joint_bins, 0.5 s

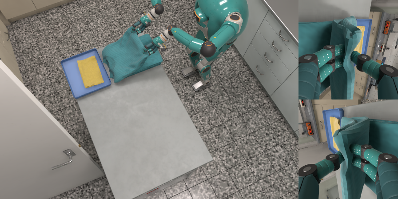R joints 96 53 -70 111 -146 80 83, 632 -95 169, 83 1 -56, -56 -1 -83, 3, tips 0 -11 144, 12 9 145, -12 9 145. L joints 115 56 -94 111 40 -70 -82, 630 101 172, 83 1 -56, 56 0 83, 3, tips 0 10 143, 12 -9 145, -12 -10 144. Torso joints 444. Base. Camera 1048 1080 1794, -16 -37 -92, -90 43 -1

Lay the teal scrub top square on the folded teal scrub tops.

113 128 123 151 112 140 145 0 128 128 128 128 128 128 128 128 128 116 128 124 154 109 111 151 0 128 128 128 128 128 128 128 128 128 128 128 128 128
